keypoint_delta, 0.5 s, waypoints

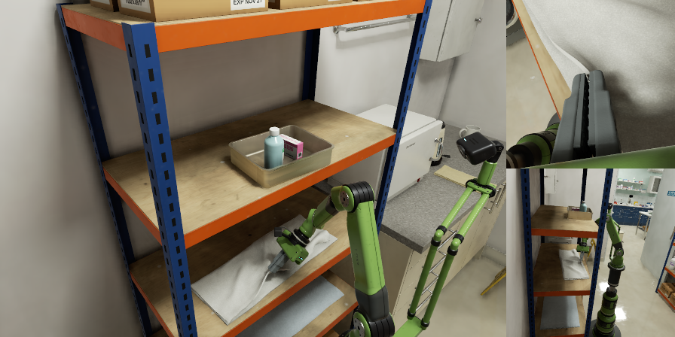R 50 875 820, -64 71 -28, -40 0 91, 2. Camera 1875, 0 50 86, 100 1 0

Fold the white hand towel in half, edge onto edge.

R507523497506501495508501486
